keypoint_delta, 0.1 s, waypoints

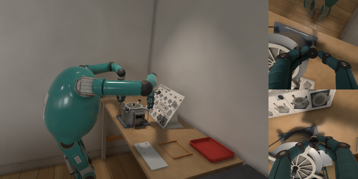R 154 454 1239, 1 100 0, 18 0 -98, 21, tips 0 -19 145, 12 18 146, -12 19 147. L -87 455 1339, 1 100 -1, -64 1 76, 21, tips 0 19 145, 12 -18 147, -12 -19 147. Base. Camera 615, 2 25 97, 100 -8 0

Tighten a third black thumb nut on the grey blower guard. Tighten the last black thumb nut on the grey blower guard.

R500500500498501508502501492t500495500i500505500m500505500 L500500500493501506505501493t500505500i500495500m500494500 B500500500
